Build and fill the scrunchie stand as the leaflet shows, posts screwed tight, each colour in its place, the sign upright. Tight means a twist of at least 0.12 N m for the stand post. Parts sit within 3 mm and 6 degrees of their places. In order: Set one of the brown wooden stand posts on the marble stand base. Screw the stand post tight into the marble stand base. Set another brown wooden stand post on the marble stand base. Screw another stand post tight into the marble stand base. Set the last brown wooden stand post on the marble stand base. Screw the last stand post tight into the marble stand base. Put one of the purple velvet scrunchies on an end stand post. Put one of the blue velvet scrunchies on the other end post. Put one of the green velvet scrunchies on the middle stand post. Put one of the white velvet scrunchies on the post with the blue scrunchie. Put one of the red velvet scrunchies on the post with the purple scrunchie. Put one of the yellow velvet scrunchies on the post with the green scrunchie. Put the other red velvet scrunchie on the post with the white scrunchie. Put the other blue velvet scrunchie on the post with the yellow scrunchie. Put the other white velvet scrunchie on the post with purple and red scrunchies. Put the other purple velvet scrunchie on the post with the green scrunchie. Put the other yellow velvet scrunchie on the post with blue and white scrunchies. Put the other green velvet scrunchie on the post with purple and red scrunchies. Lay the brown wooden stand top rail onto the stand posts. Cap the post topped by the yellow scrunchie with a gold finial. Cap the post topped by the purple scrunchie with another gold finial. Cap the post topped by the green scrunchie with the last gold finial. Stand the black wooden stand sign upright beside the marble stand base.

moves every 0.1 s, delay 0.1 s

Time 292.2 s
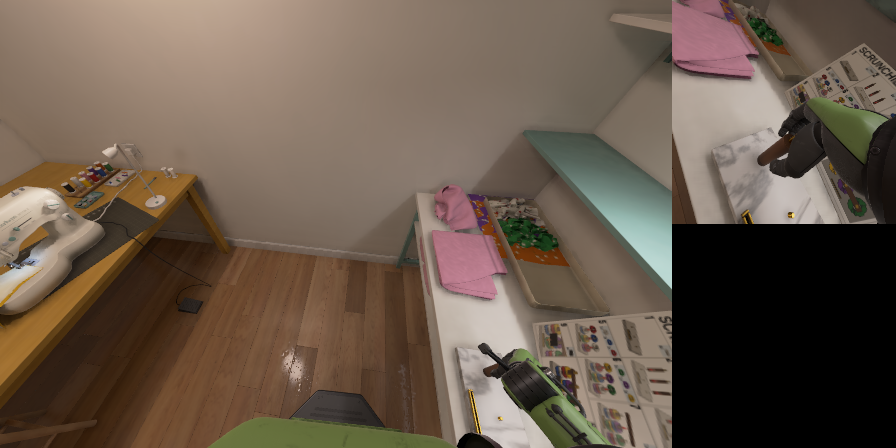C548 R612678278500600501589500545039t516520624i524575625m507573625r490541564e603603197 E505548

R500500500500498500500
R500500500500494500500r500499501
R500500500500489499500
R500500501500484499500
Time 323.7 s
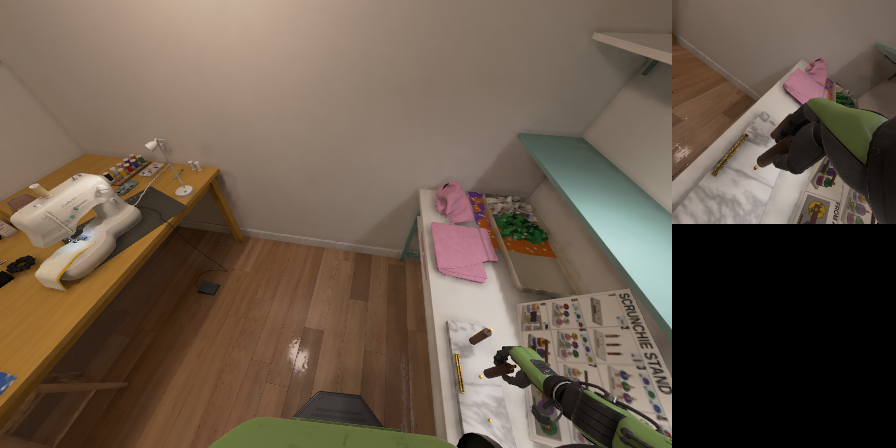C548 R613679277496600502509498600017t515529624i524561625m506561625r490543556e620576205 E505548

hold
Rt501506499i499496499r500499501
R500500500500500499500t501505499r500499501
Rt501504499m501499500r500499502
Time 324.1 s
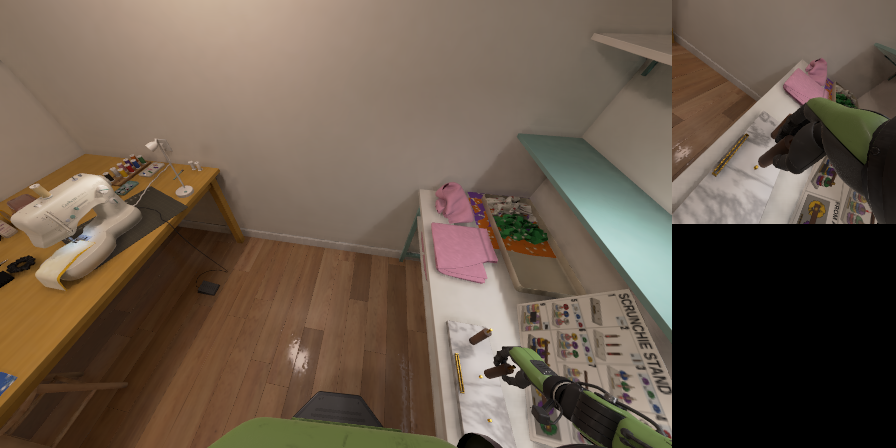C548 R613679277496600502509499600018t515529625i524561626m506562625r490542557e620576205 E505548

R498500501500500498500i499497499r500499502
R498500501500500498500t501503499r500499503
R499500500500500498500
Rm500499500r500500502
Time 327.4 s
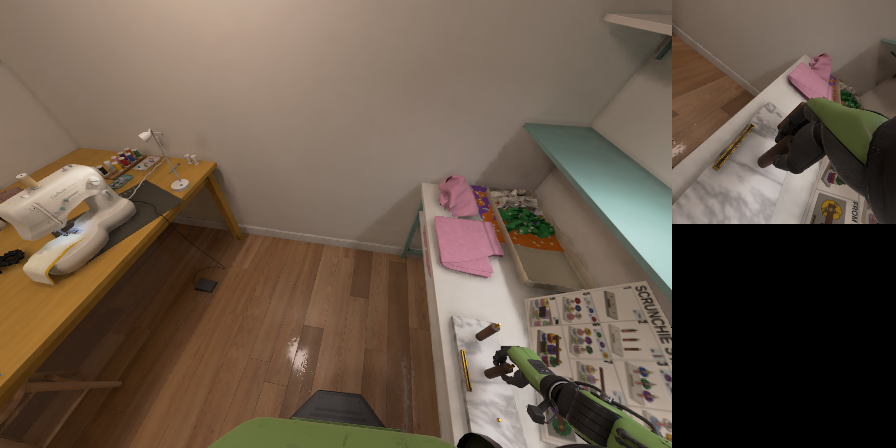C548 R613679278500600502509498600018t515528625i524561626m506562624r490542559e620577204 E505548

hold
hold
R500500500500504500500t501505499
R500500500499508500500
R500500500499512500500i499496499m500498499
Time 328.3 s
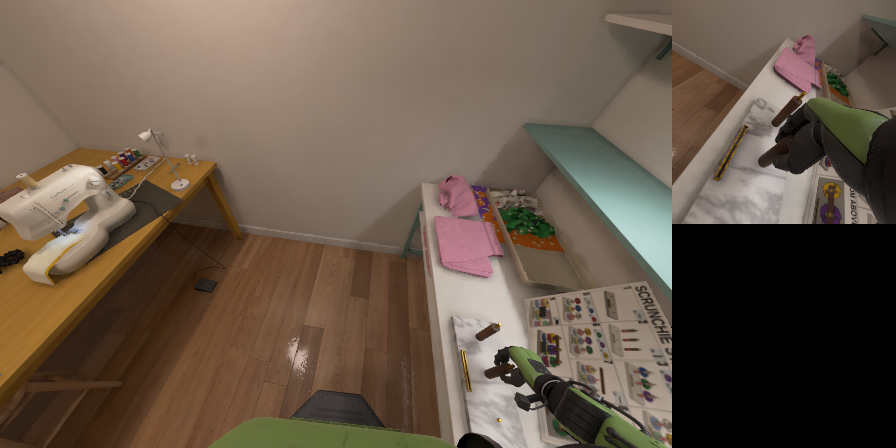C548 R613679277499600500535500594018t514529624i524561626m506562625r490542560e617582201 E505548

R500501499500519499500
R501500499500519500500t501505499
R501501499500518500500
R500501500500518500500t501504499
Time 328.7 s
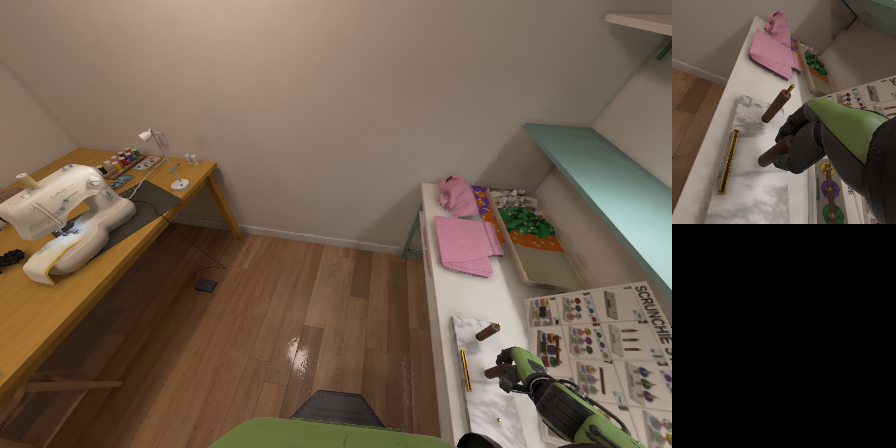C548 R613679278499600501559500581018t515529624i524562626m506562625r490542559e613589198 E505548

R500501500500518500500r500500501
R501501500500518500500t501503499
R501501500500518500500t501504499
R501501500499519500500t501505499
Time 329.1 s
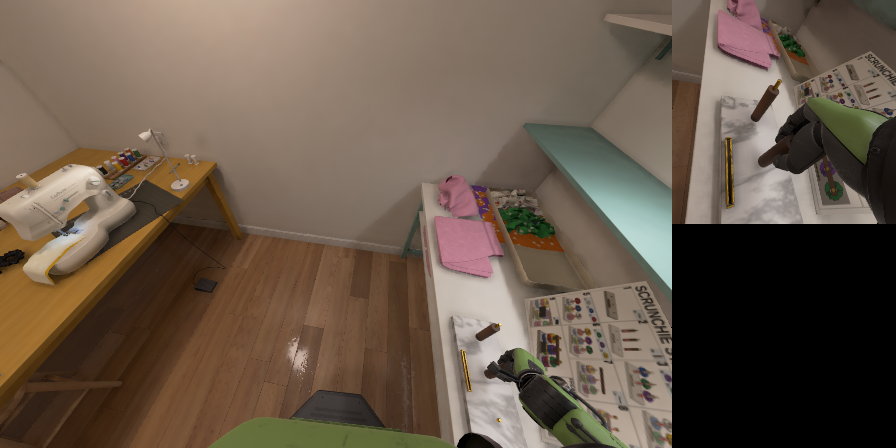C548 R613679278500600501578499563018t515529624i524562626m506562625r490542560e607597197 E505548

R500501501499518500500t501507498i499494498m500497499
R500501501499518500500t501508498r500500499
R501500500500518500500r500501498
R501500500500518501500t502508498i499494498m500496499r500501497
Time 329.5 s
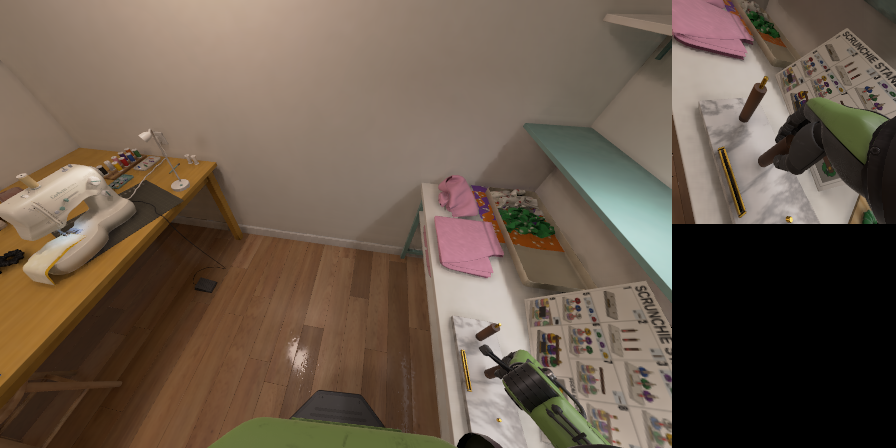C548 R613680278500600500592500539017t514529624i524561626m506562624r490542560e601606198 E505548

R500500500500518500500t503509498
R500500500500518500500r500500498
R501500500500518500500
R501500500500518500500t502507499m500497499
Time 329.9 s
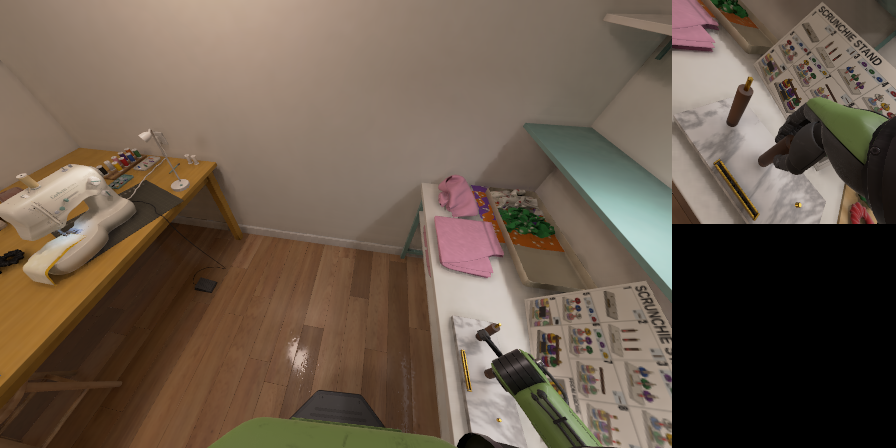C548 R614680278499600501599501514017t514529624i524561626m506561625r490543557e596612202 E505548

R500500500499519500500t502506499i499495499m500498499
R500500500499519500500r500500501
R500500500500518500500t502506499i499496499
R501500500500518499500r500500502
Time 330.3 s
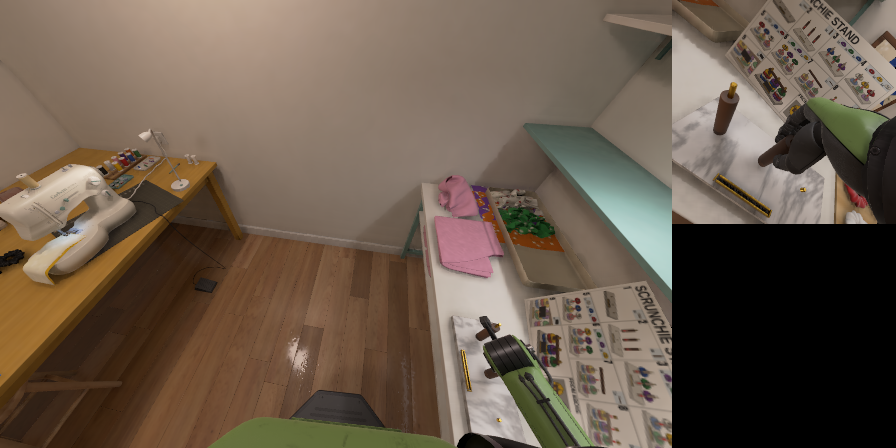C548 R614679278499600501599501486018t514529624i524561626m506561624r490542557e592618208 E505548

R500500500500518499500
R500500501500518499500
R500500501499517499500t502505499m500499500r500499501
R500500500499514499500r500499501
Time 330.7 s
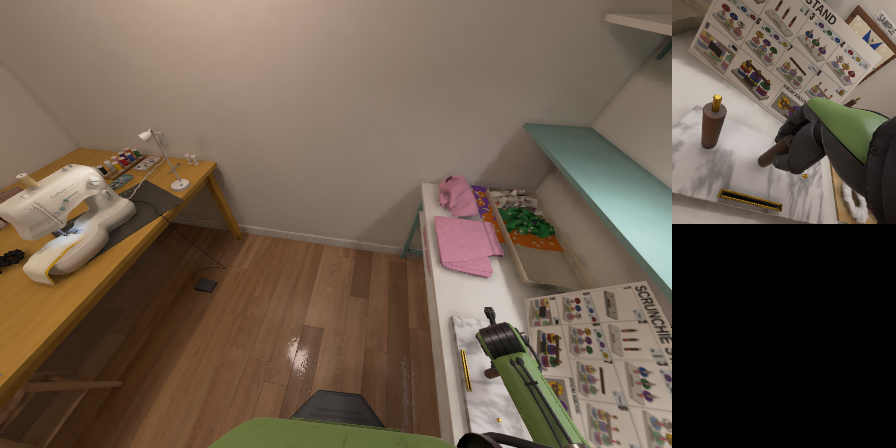C548 R614680278500600501592500460018t514529624i524561626m506562624r490542558e589622214 E505548

R500500500500510499500
Rm500498499r500500501
hold
hold
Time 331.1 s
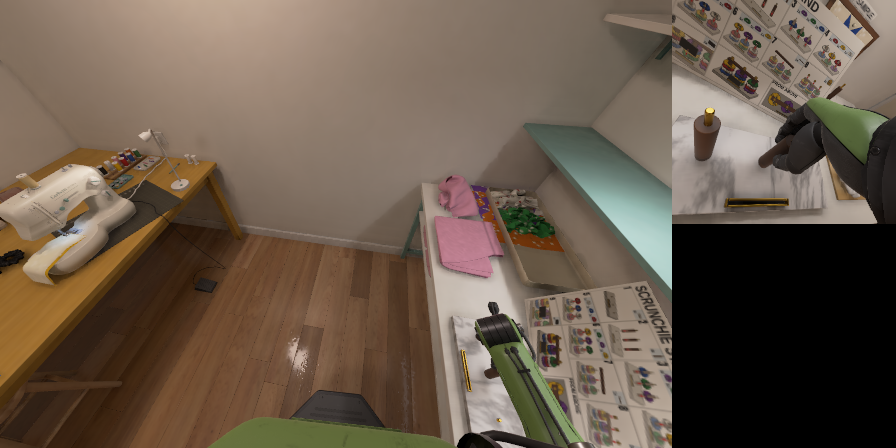C548 R614680278502600500586499450018t515529625i524561626m506562625r490542560e589623216 E505548

hold
Rt502506499
Rm500497499
R500501500
R501501500500501500500
hold
Rt501505499m500498500
Rt501504499i499498500m500499500
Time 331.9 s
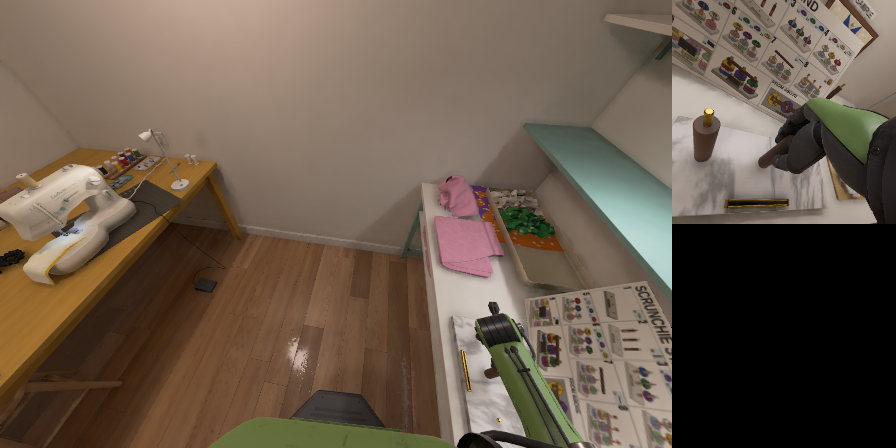C548 R614680278502600500586499449018t515528625i524560626m506562625r490542560e589623216 E505548

Rt500501500i500499500
Rt500499500i500501500m500501500
Rt500498500i500502500m500502500
Rt500497500i500504500m500504500
Rt500496500i500505500m500505500
Rt500492500i500512500m500509500r500499503
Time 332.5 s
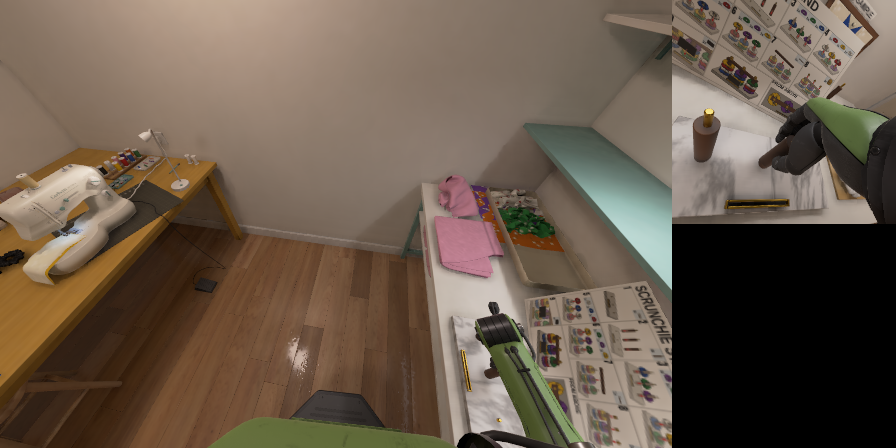C548 R614680278502600500586499449025t515525625i524564626m506565625r490542560e588623216 E505548

Rt500494499m500508500r500499504
Rt500497499r500499505
hold
R499500500500499500500
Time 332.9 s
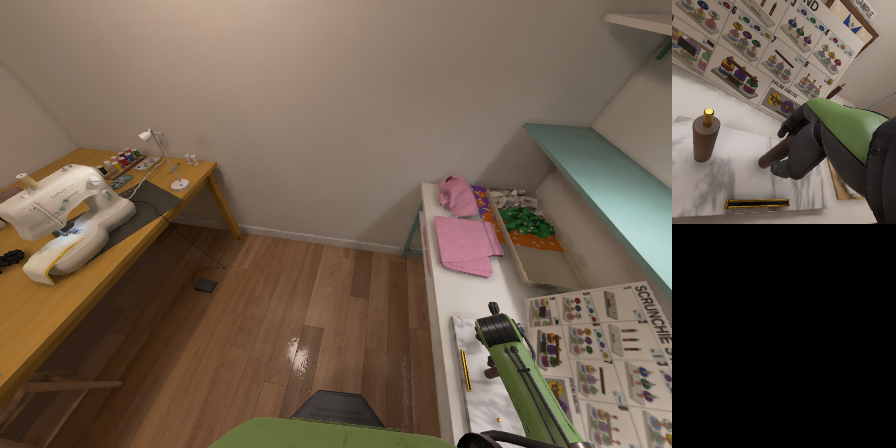C548 R614680278502600500586499449039t515520624i524574626m506573625r490540565e588623216 E505548

R499500500500496501500r500500501
R500499500500492501500
R501499500500487501500
R501500500501482501500
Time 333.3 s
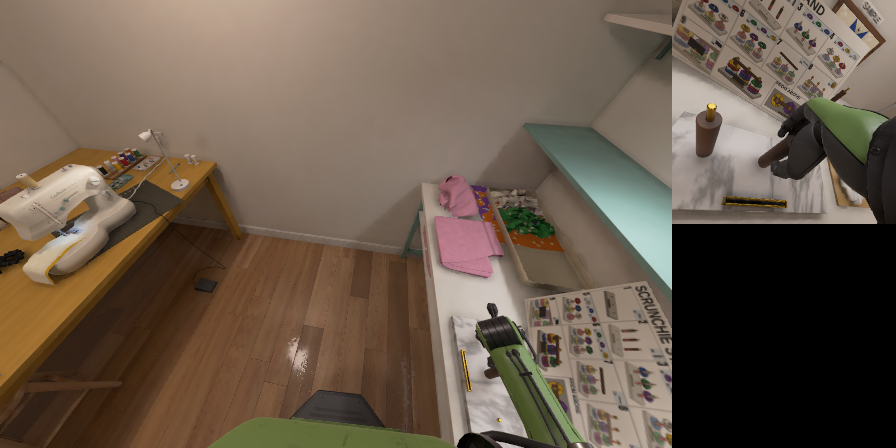C548 R614680278501600500591500459039t515520624i524574626m506573625r490540566e590622214 E505548

R500500500501480501500
R499500500500480501500
R499500500500480501500
R500500501500480500500
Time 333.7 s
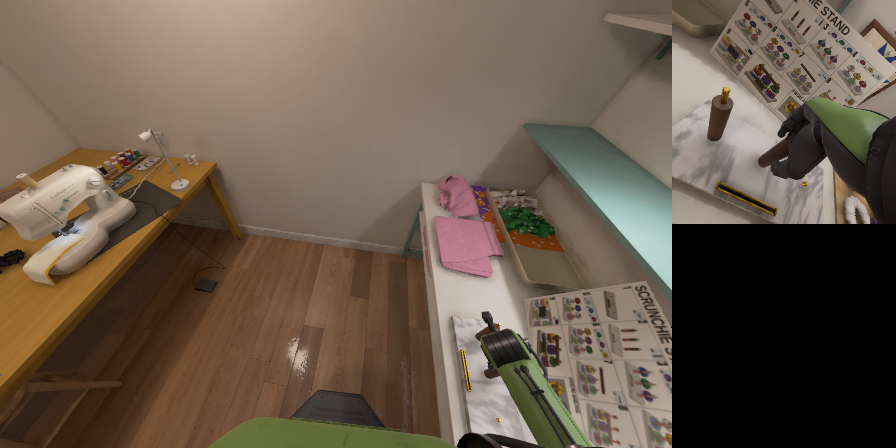C548 R614680278499600500599501488039t515520624i524574626m506573625r490540566e593617207 E505548

R500499501500480500500
R500499500500480500500
R499500499501480500500
R499500500501480500500
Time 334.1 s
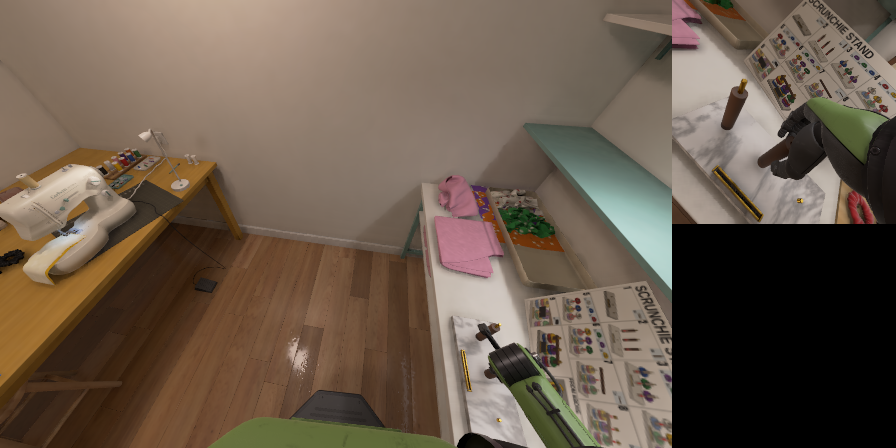C548 R614680278499600500598501518039t515520624i524574626m506573625r490540566e598611201 E505548

R500500500500480499500
R499500500500480499500
R499500500500480500500
R500500500501480500500
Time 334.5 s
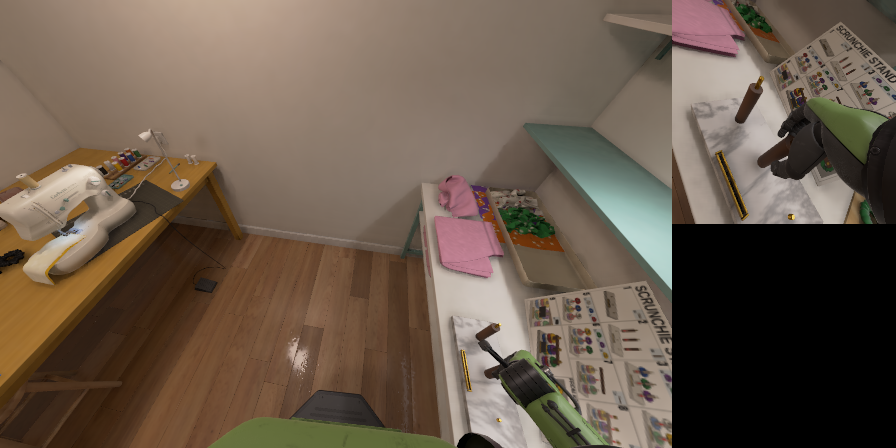C548 R614679278500600500589500546039t515520624i524574626m506573625r490540566e603603198 E505548

R500500499501480500500
R500500499500481500500
R500500500500481500500
R500500500500480500500
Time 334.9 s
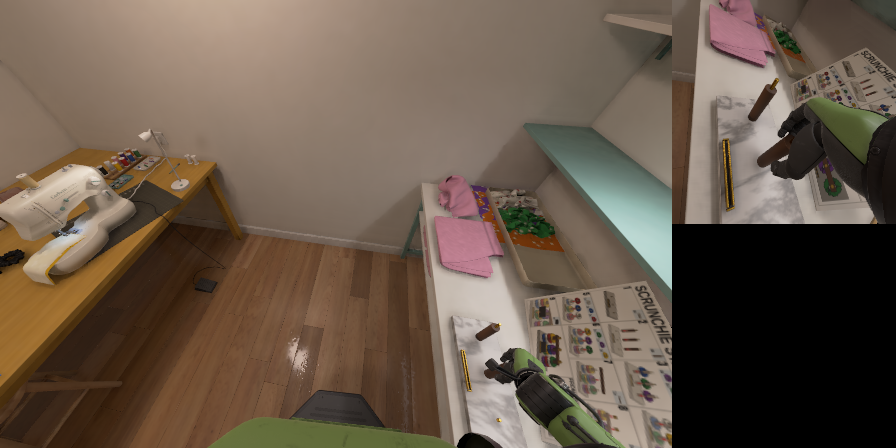C548 R614680278500600501572499569039t515520624i524574626m506573625r490540566e609594197 E505548

R500500500500480500500
R500500500500480500500
R500500500500480500500
R500500500500480500500
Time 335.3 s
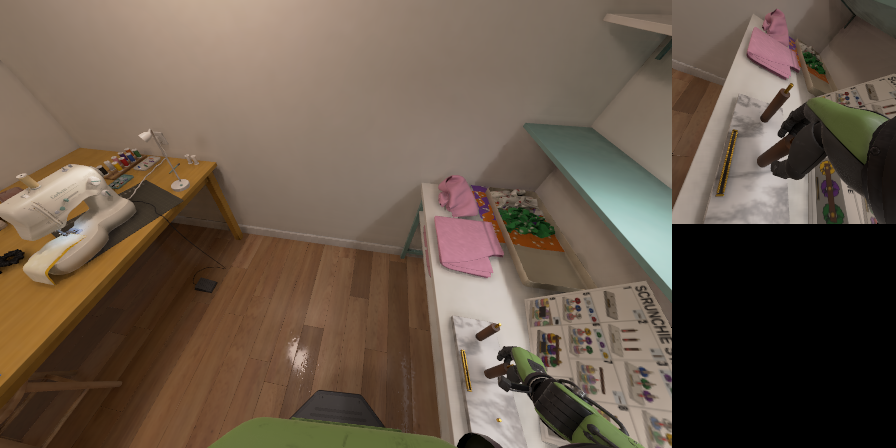C548 R613680278500600500548500588039t515520624i524574626m506573625r490540566e615585199 E505548

R500500500500480500500
R500500500500480500500
R500500500501480500500
R499500499502481500500
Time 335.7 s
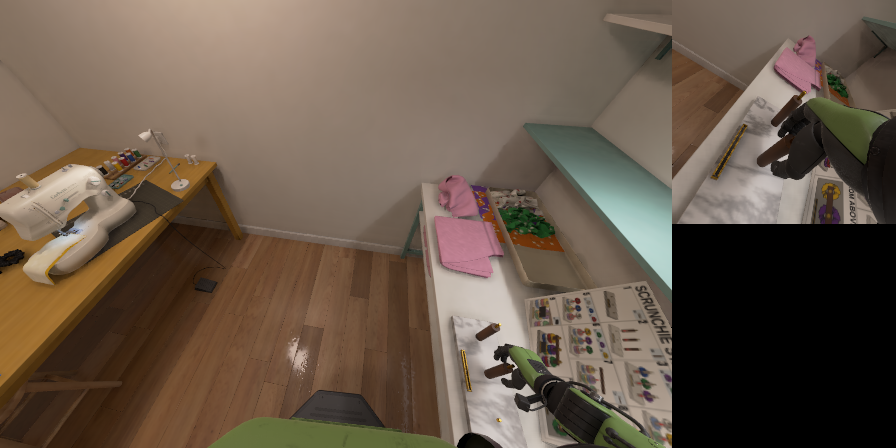C548 R613680278500600501520499598039t515520624i524574626m506573625r490540566e618580202 E505548

R499499499502485500500
R500499500501490499500
R500499500501495499500
hold
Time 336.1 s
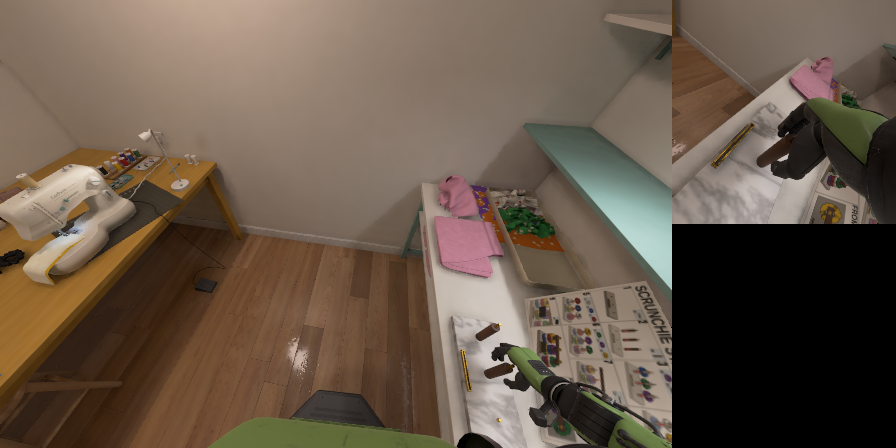C548 R613679277501600503504497600039t515520624i524574626m506573625r490540566e619578204 E505548

hold
Rt500503500i500494499m500496500
R500500500500500500500t500511500i500488499m500489500
Ri500494500
Ri500495500m500495500
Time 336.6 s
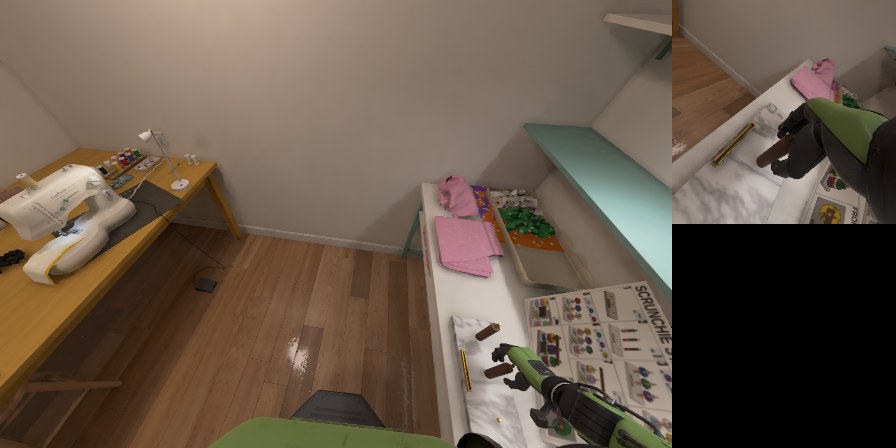C548 R613680277501600503503497600026t515525624i524567625m506567625r490540566e619578204 E505548

Rt500502500i500497500m500498500
Rt501506499i499495499m500497499
Rt502518494i498491497m500491496r500500497
Rt503525491i498488496m499488495
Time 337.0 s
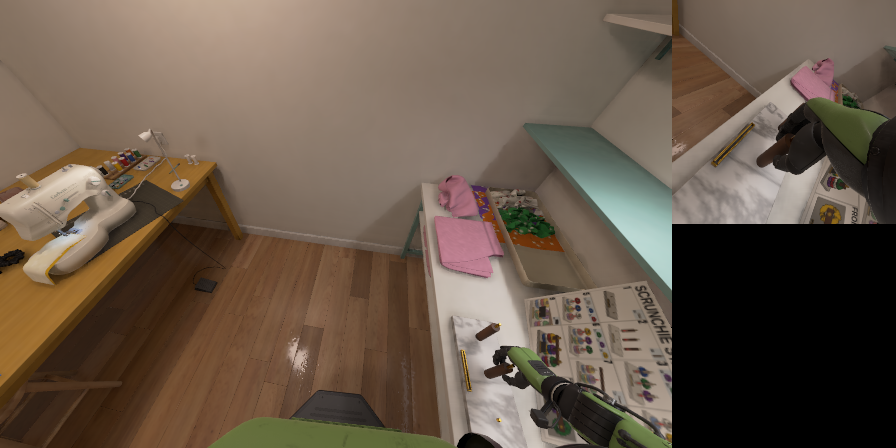C548 R613680277501600503503497600019t515529624i524563625m506562625r490540566e619578204 E505548

R499500500500501500500t503522491i498489496m499491496r500500497
R499500500499503501500t502522492i498488496m499490496r500500497
R499500501499507501500t502518494i498490497m500493498
R500500501498512501500t501512497i499492498m501496499r500500497
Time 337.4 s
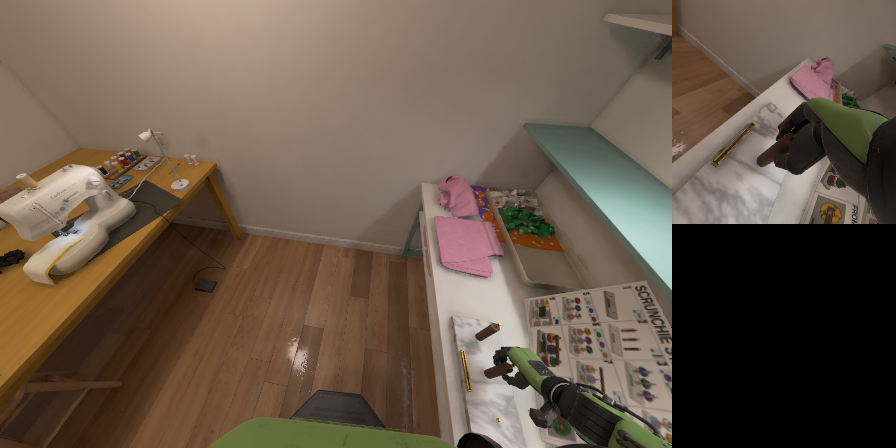C548 R613680277500600503507497600015t514531623i524563625m505560624r490541561e619578203 E505548

R500500500498516500500t502512497i499493498r500501497
R500500501499518500500
R500500501499519500500t502509498i499495499m500497499r500501497
R500500500500519500500
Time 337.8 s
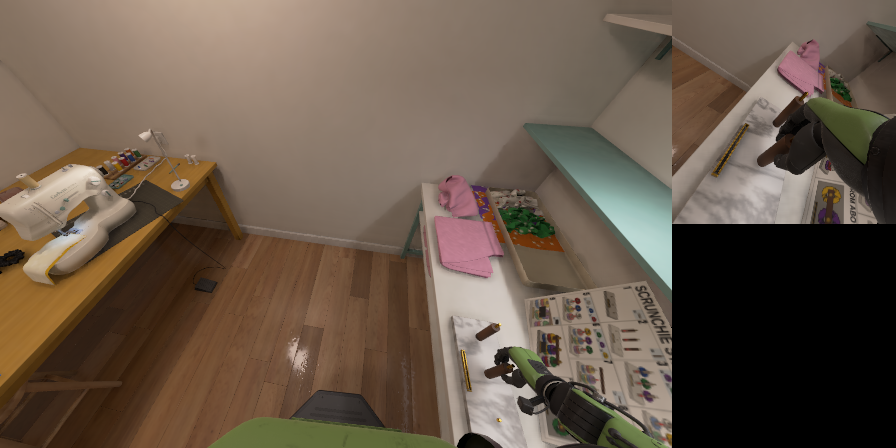C548 R613680278500600501530499595016t513530624i524562625m506560624r490541558e617582201 E505548

R499500500500519500500t503510497r500501498
R499500501500519500500t503508498i499497499m500499500
R500500501500519500500r500501499
R500500501500519500500
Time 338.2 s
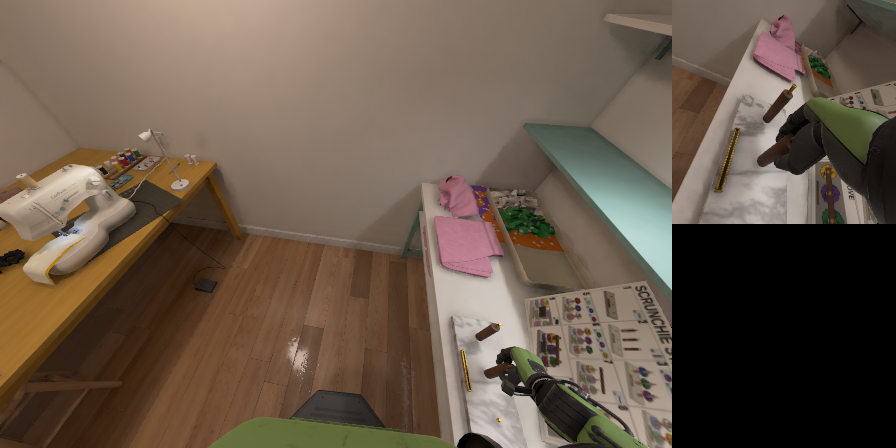C548 R613680278500600501555500583017t513529624i524562625m506560624r490542556e613588198 E505548

R499500501500519500500t503509498m500498499
R499500501500518500500
R500500501500518500500
R500500501500519500500t504510498i499496499
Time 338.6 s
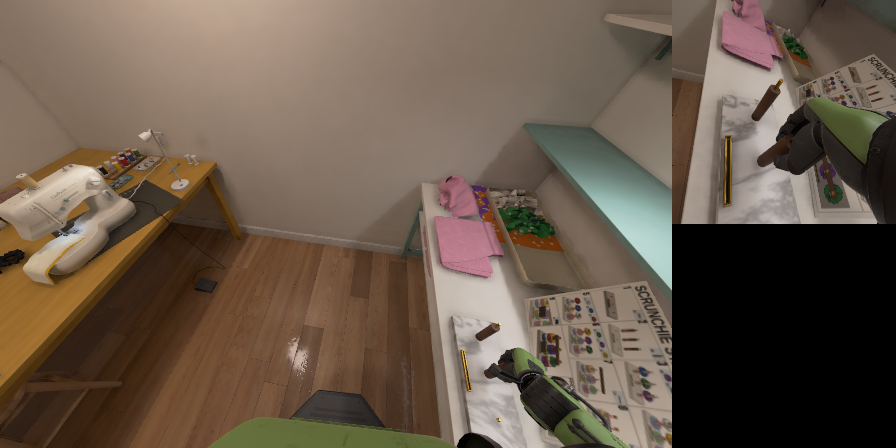C548 R613680278500600501576499565017t514529624i524562625m506560624r490543555e607597197 E505548

R500500501500519500500t504511497
R500500502500519500500i499495499m500497499
R500500502500519500500
R500499502500519500500
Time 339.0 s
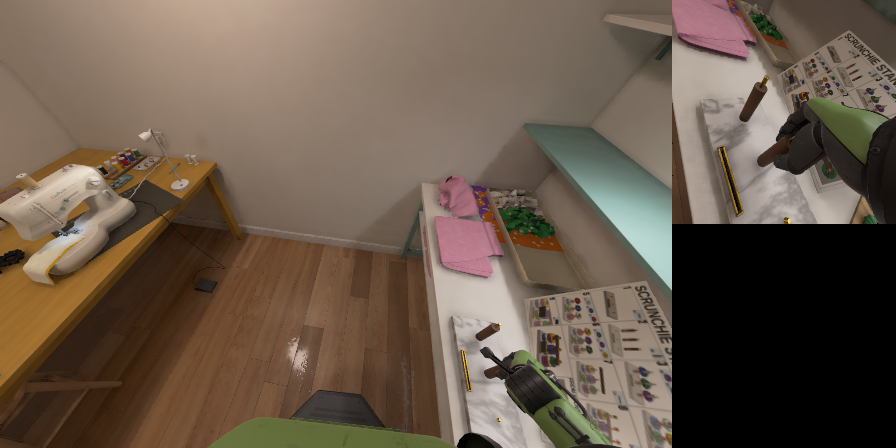C548 R614680278500600501591500542017t514530624i523562625m506560624r490543555e602605198 E505548

R500499502500518500500
R500500502500518500500t503509498i500496499
R500500501500519500500
R500499501500519500500t503508498m500498500
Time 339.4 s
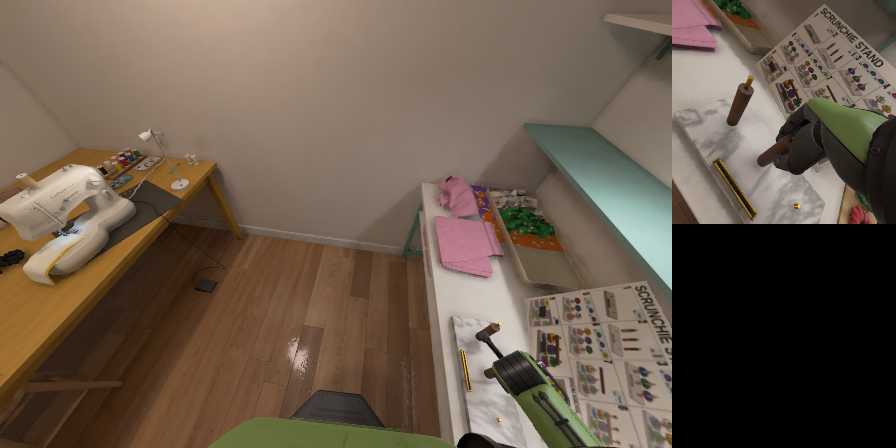C548 R614680278499600500599501516017t514529624i524562625m506560624r490543555e597612202 E505548

R501499502500519500500i499497499m500499500
R501500502500519500500
R501500502500518500500t504507498i499498499
R501500501500518499500r500500501
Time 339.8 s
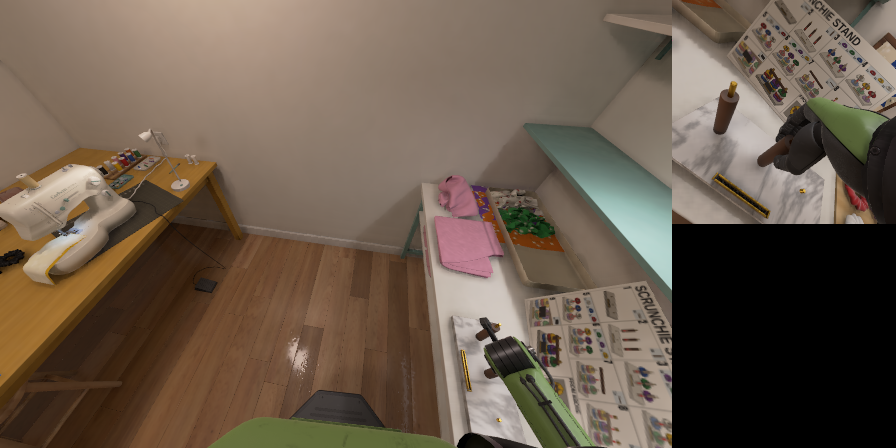C548 R614680278499600501599501488017t514529624i524562625m506560625r490543555e593618207 E505548

R501500501500519499500t504508498
R501500502499519499500t504510498i499496499m500498499
R501499502499518499500t504513497i499495499m500497499
R501499501500515499500t504514496m500496498
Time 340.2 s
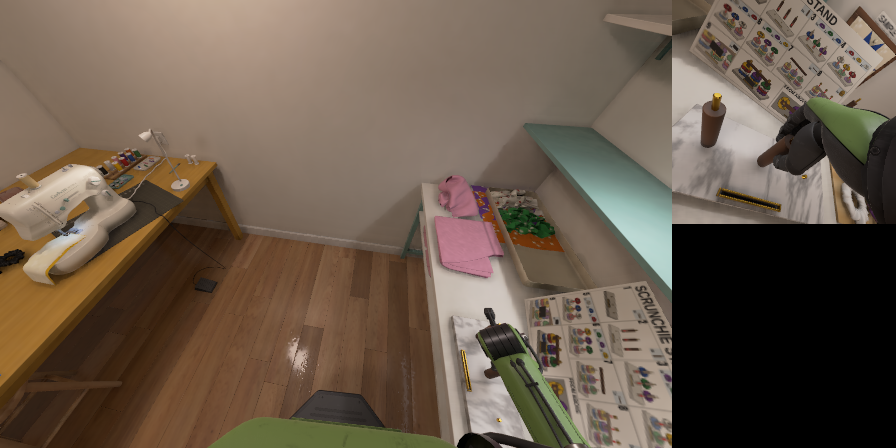C548 R614680278500600500592500461017t514529624i523562625m506561625r490543556e590622214 E505548

R502500501500510499500i499493498m499495498r500500499
R502500501500505499500t503512497i499494498
Rt503511498i500495499m500496499
Rt503510498m500497499
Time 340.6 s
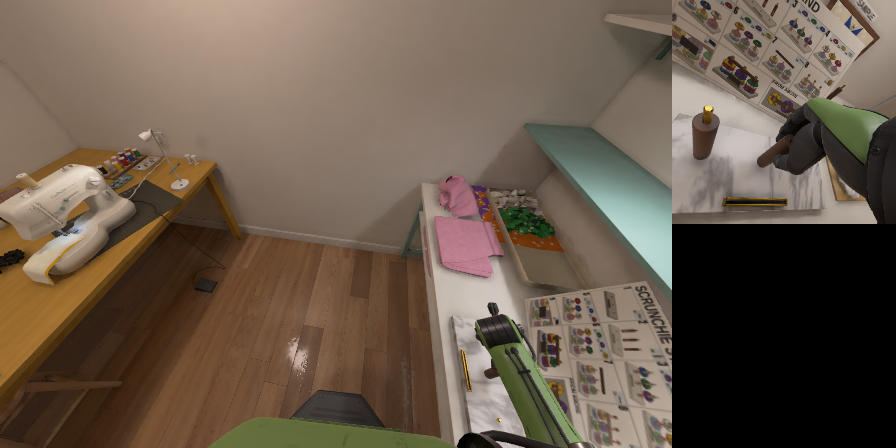C548 R614680277502600500587499450017t514529624i523562625m505560624r490543556e589623216 E505548

Ri500496499m500498499
Rt502507498i499497499
Rt501502500i499499500m500499500
Rt500499500i500501500m500501500
Rt500498500i500502500m500502500
Rt500497500i500504500m500504500
R501500501t500496500i500505500m500504500
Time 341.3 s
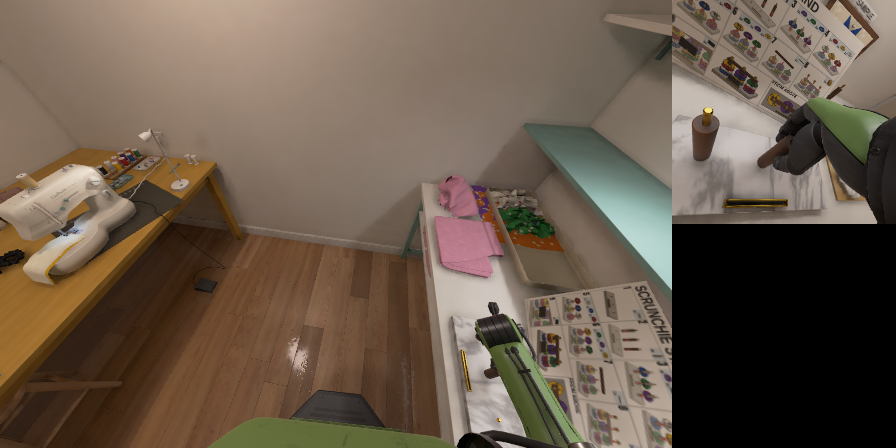C548 R614680278502600500587498450022t514526624i524564626m506562625r490543555e589623216 E505548

Rt501491500i500510500m500511500r500498505
Rt501494500r500499505
Rt501497500m501508500r500499505
Rr500499506
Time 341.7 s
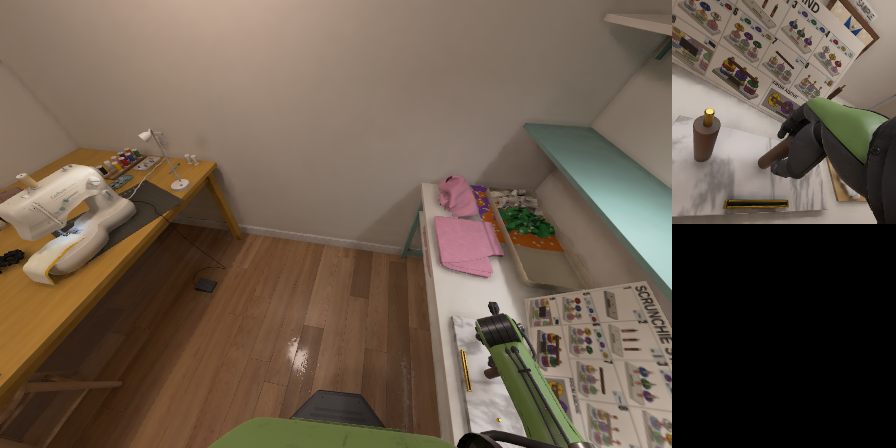C548 R614679278502600500587498450039t515519624i524573626m506573625r490542560e589623216 E505548

hold
R500500500500497500500r500499504
R500500500500492501500r500500502
R500500500500486501500
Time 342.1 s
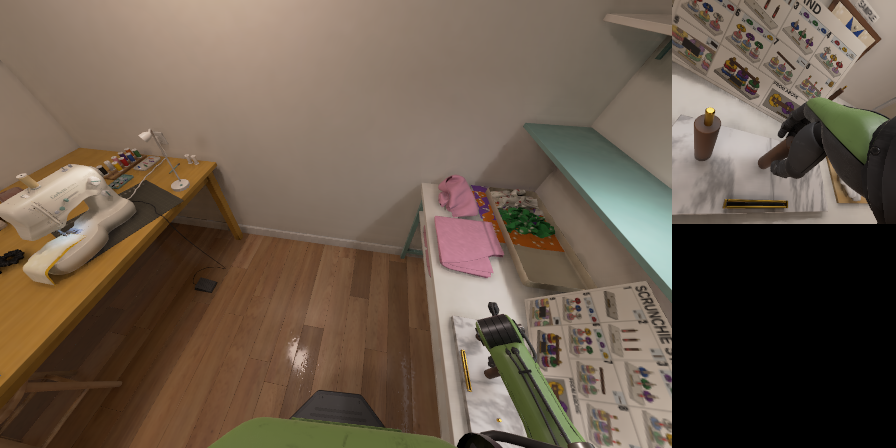C548 R614680278501600500589499455039t515520625i524574626m507574625r490540565e589622215 E505548

R500500500501482501500
R500500500501481501500
R499500500500480501500
R499500500500480501500
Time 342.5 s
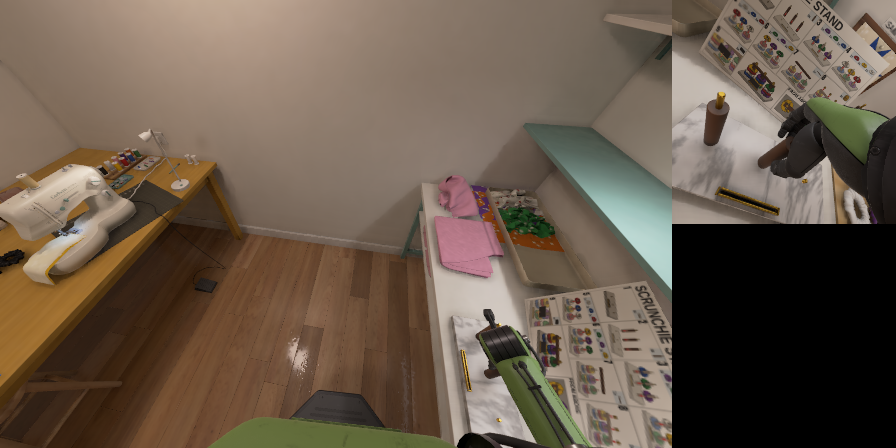C548 R614680278499600500598501481039t515520625i524574626m507574625r490540566e592618209 E505548

R500500500500480500500
R500500500501480500500
R500500500500480500500
R499500500500480500500
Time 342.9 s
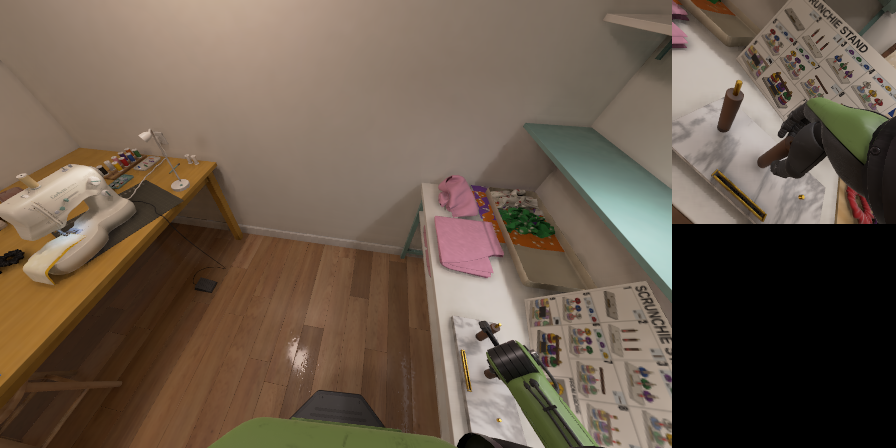C548 R614680278499600500599501511039t515520625i524574626m507574625r490540566e597612202 E505548

R499500500501480500500
R500500500501480500500
R500500500500480499500
R500500500500480500500
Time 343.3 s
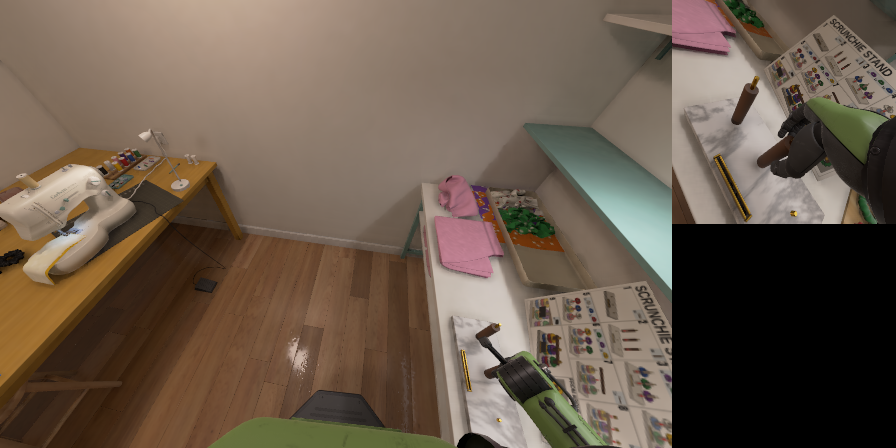C548 R614680278500600500592500539039t515520625i524574626m507574625r490540566e602605198 E505548

R500500500500481500500
R500500500500481500500
R499500500500480500500
R499500500500480500500
